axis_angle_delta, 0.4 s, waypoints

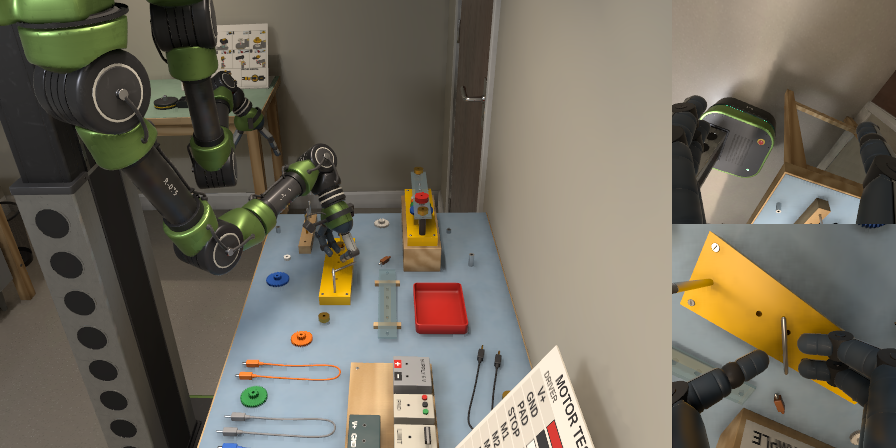R 377 152 63, -2 1 -100, -65 76 2, 22, tips 0 -21 130, 12 19 131, -12 18 130. L 80 642 115, -1 -1 -100, 94 33 -1, 126, tips 0 75 145, 12 -74 147, -12 -74 147. Base. Camera 499 -1005 851, -9 85 -51, 100 7 -5

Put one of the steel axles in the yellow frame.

right position: 0.0 0.0 -1.2; rotation: -0.21 -0.29 -0.93 3.1; gripper: 1.7; thumb: 0.0 0.3 -0.2; index: 0.0 -0.3 -0.1; middle: 0.0 -0.2 -0.1
base: 0.0 0.0 0.0
